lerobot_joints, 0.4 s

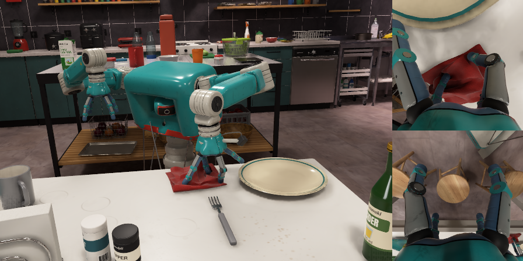R joints 104 22 -49 85 91 -115 -4, 447 9 102, 0 0 -100, 0 100 0, 126, tips 0 -73 123, 72 0 123, 0 72 123, -72 0 123. L joints 101 92 -94 77 -74 89 71, 484 569 13, -9 4 -100, 39 92 0, 51, tips 0 33 123, 96 0 109, 0 -32 123, -92 0 112. Torso joints 185. Camera 1182 1079 426, -74 -60 -31, -62 78 -3
{"right_j1.pos": 104.3, "right_j2.pos": 21.7, "right_j3.pos": -49.0, "right_j4.pos": 85.4, "right_j5.pos": 90.9, "right_j6.pos": -114.7, "right_j7.pos": -4.1, "right_grip.pos": 100, "right_thumb_x.pos": 0.0, "right_thumb_y.pos": -72.5, "right_thumb_z.pos": 123.2, "right_index_x.pos": 72.4, "right_index_y.pos": 0.0, "right_index_z.pos": 123.3, "right_middle_x.pos": 0.0, "right_middle_y.pos": 72.4, "right_middle_z.pos": 123.3, "right_ring_x.pos": -72.4, "right_ring_y.pos": 0.0, "right_ring_z.pos": 123.3, "left_j1.pos": 101.0, "left_j2.pos": 92.4, "left_j3.pos": -94.2, "left_j4.pos": 76.5, "left_j5.pos": -73.9, "left_j6.pos": 89.2, "left_j7.pos": 70.7, "left_grip.pos": 40, "left_thumb_x.pos": 0.0, "left_thumb_y.pos": 32.7, "left_thumb_z.pos": 123.1, "left_index_x.pos": 96.0, "left_index_y.pos": 0.0, "left_index_z.pos": 108.6, "left_middle_x.pos": 0.0, "left_middle_y.pos": -31.6, "left_middle_z.pos": 122.7, "left_ring_x.pos": -92.2, "left_ring_y.pos": 0.0, "left_ring_z.pos": 112.0, "t1.pos": 184.9}

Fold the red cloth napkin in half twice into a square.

{"right_j1.pos": 104.5, "right_j2.pos": 21.7, "right_j3.pos": -49.0, "right_j4.pos": 85.2, "right_j5.pos": 90.9, "right_j6.pos": -114.8, "right_j7.pos": -4.2, "right_grip.pos": 100, "right_thumb_x.pos": 0.0, "right_thumb_y.pos": -72.5, "right_thumb_z.pos": 123.2, "right_index_x.pos": 72.3, "right_index_y.pos": 0.0, "right_index_z.pos": 123.3, "right_middle_x.pos": 0.0, "right_middle_y.pos": 72.3, "right_middle_z.pos": 123.3, "right_ring_x.pos": -72.3, "right_ring_y.pos": 0.0, "right_ring_z.pos": 123.3, "left_j1.pos": 100.3, "left_j2.pos": 90.8, "left_j3.pos": -92.3, "left_j4.pos": 79.8, "left_j5.pos": -74.4, "left_j6.pos": 86.9, "left_j7.pos": 59.8, "left_grip.pos": 42, "left_thumb_x.pos": 0.0, "left_thumb_y.pos": 32.7, "left_thumb_z.pos": 123.4, "left_index_x.pos": 96.1, "left_index_y.pos": 0.0, "left_index_z.pos": 108.5, "left_middle_x.pos": 0.0, "left_middle_y.pos": -32.8, "left_middle_z.pos": 123.4, "left_ring_x.pos": -96.1, "left_ring_y.pos": 0.0, "left_ring_z.pos": 108.2, "t1.pos": 184.6}
